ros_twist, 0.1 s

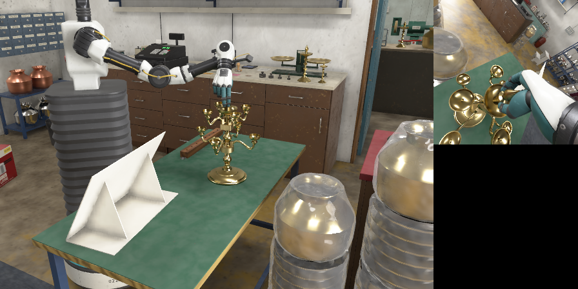R 561 -444 339, 0 0 -100, -33 -94 0, 21, tips 15 27 124, 24 65 125, 7 63 125, -10 43 56, -22 42 51. Base. Camera 199 -1879 740, 20 91 -37, 98 -22 -1

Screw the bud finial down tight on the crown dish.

twist: {linear: {x: 0.000, y: 0.000, z: 0.000}, angular: {x: 0.00, y: 0.00, z: 0.00}}
gripper: {position: 0.007}
thumb: {thumb_x: -0.018, thumb_y: -0.109, thumb_z: 0.026}
index: {index_x: 0.003, index_y: 0.041, index_z: 0.009}
middle: {middle_x: 0.002, middle_y: 0.016, middle_z: 0.016}
ring: {ring_x: 0.000, ring_y: 0.000, ring_z: 0.000}
little: {little_x: 0.000, little_y: 0.000, little_z: 0.000}
cmd_vel: {linear: {x: 0.000, y: 0.000}, angular: {z: 0.00}}
